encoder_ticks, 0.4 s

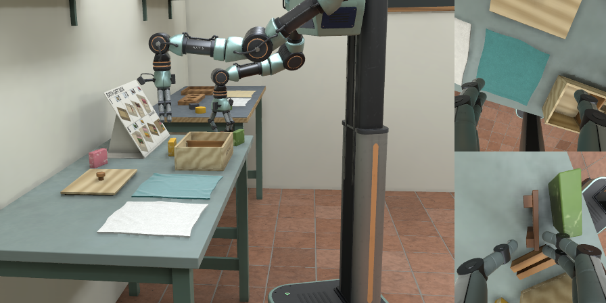R joints -11 33 91 32 -80 -135, 361 -425 61, 0 0 -100, -71 70 0, 35, tips 0 -27 145, 12 26 146, -12 25 146. L joints 46 -20 49 -14 -97 103, 619 51 232, 0 0 -100, 0 -100 0, 126, tips 0 75 145, 12 -74 147, -12 -74 147. Torso joints 915. Base. Camera 698 1939 563, -15 -96 -24, -99 16 -2
1928,2420,3085,2416,1136,514,35,0,-27,145,12,26,146,-12,25,146,2576,1824,2607,1893,944,3218,126,0,75,145,12,-74,147,-12,-74,147,915,0,0,2048

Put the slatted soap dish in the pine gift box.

1895,2461,3091,2457,1165,518,34,0,-25,145,12,24,146,-12,23,146,2576,1824,2606,1894,944,3218,126,0,75,145,12,-74,147,-12,-74,147,915,0,0,2048
